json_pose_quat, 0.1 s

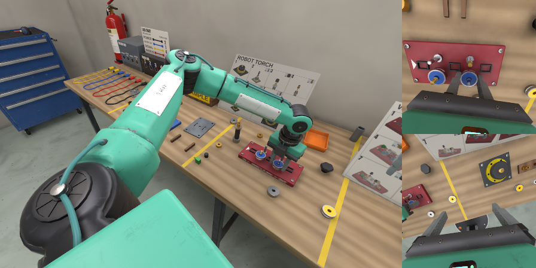R 629 -74 233, 0 0 -100, 0 -100 0, 110. L 623 226 43, 0 1 -100, 3 -100 -1, 38. Base. Head 50 40. Camera 110 65 575, 49 58 -65, 76 -64 0
{"right": {"position": [0.629, -0.074, 0.233], "rotation": [0.001, 1.000, 0.000, -0.001], "gripper": 0.110}, "left": {"position": [0.623, 0.226, 0.043], "rotation": [0.004, -1.000, -0.014, 0.000], "gripper": 0.038}, "base": [0.000, 0.000, 0.000], "head": [0.871, 0.700]}

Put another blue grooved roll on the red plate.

{"left": {"position": [0.623, 0.227, 0.040], "rotation": [0.005, -1.000, -0.014, 0.001], "gripper": 0.028}}
